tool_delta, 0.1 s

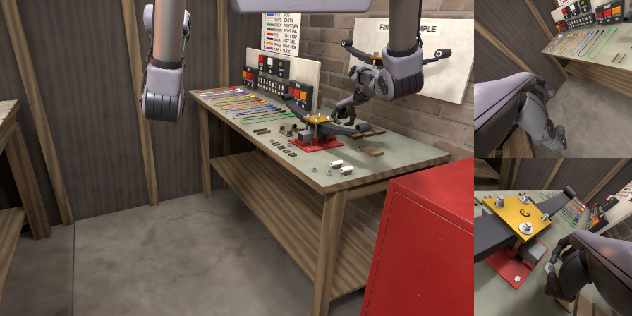R 432 424 1250, 1 100 1, -56 0 83, 7, tips 15 29 108, 22 59 110, 5 44 64, -12 41 57, -27 39 52. L -225 210 1110, 0 100 0, 8 0 -100, 38, tips 15 -10 115, 24 -82 117, 5 -43 74, -11 -40 66, -27 -38 59. Base. Camera 1353, 0 41 91, 100 1 0

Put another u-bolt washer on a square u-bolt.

R542536453500501489493t501506498i499495497m500501499r500501499l500501499 L500500500500500500499t500500500i500500500m500500500r500500500l500500500 B500500500
